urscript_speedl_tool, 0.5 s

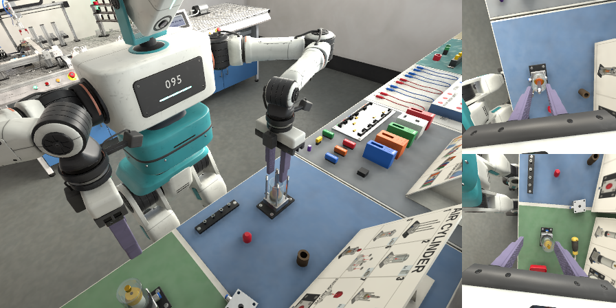R -244 449 296, 0 100 0, 59 0 -81, 82. L 96 542 542, 0 100 0, 65 0 -76, 37. Base. Camera 684, -4 65 76, 100 7 0

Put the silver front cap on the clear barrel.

speedl(in_tool([0.131, 0.167, 0.004, 0.00, 0.00, 1.19]), a=5) # right
rq_move(92) # right
speedl(in_tool([0.137, -0.056, -0.102, 0.00, 0.00, 0.00]), a=5) # left
rq_move(182) # left
set_base([0.000, 0.000, 0.000])
